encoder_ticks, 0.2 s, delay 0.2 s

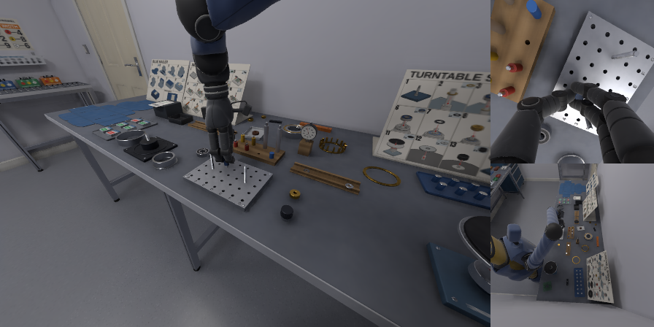R joints 147 13 -120 116 -57 46 23, 578 26 44, -3 -8 -100, -97 25 1, 0, tips 0 -5 174, 15 6 176, -15 4 175. Torso joints 280. Base. Head -3 34. Camera 142 -7 314, 83 -4 -56, -5 -100 0
3724,2193,684,3363,1394,2573,2310,0,0,-5,174,15,6,176,-15,4,175,280,0,0,2048,2014,2435

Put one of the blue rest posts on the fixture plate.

3721,2193,685,3364,1395,2570,2312,0,0,1,171,15,0,174,-15,1,174,280,0,0,2048,2013,2435
